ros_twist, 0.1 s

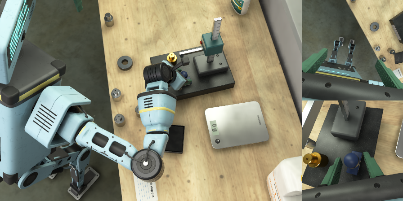R 480 -462 110, 58 -16 -80, -26 -97 0, 50. L 362 -56 398, 0 0 -100, 0 -100 0, 110. Camera -136 -826 1429, 32 28 -91, 59 -81 -4

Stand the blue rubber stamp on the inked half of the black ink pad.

right_twist: {linear: {x: 0.006, y: 0.001, z: -0.005}, angular: {x: 0.00, y: 0.00, z: 0.00}}
right_gripper: {position: 0.045}
left_twist: {linear: {x: 0.000, y: 0.000, z: 0.000}, angular: {x: 0.00, y: 0.00, z: 0.00}}
left_gripper: {position: 0.110}
